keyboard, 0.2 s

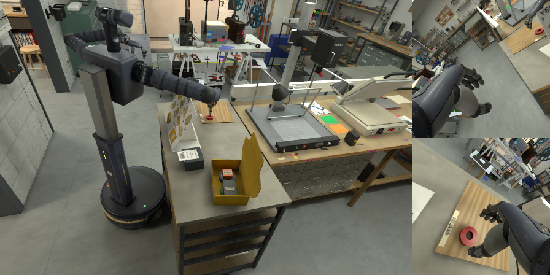R 97 913 1452, 0 100 0, -7 0 100, 76, tips 15 2 125, 21 92 126, 4 92 125, -13 93 122, -28 94 107. L -450 660 1712, 16 99 6, -93 17 -32, 44, tips 15 -17 124, 21 -76 125, 4 -76 125, -13 -76 121, -28 -79 110. Base. Camera 1860, 5 63 77, 100 -8 0

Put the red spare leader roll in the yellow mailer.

R> d1 f5 index 0 1 0 L> x1
